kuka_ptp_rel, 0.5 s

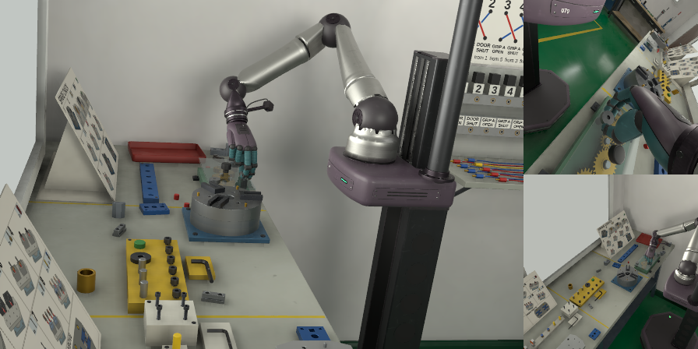R joints 82 58 64 109 -20 63 -107, 364 -123 69, -1 0 -100, -13 99 0, 20, tips 15 29 124, 25 65 125, 6 63 125, -10 42 56, -22 42 51. Torso joints 705. Base. Camera 806 1627 631, -26 -92 -30, -97 23 11

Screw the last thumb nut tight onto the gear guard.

PTP_REL {A1 8.67, A2 -7.89, A3 -1.17, A4 11.58, A5 9.18, A6 -24.46, A7 17.31}
GRIP(5.0)
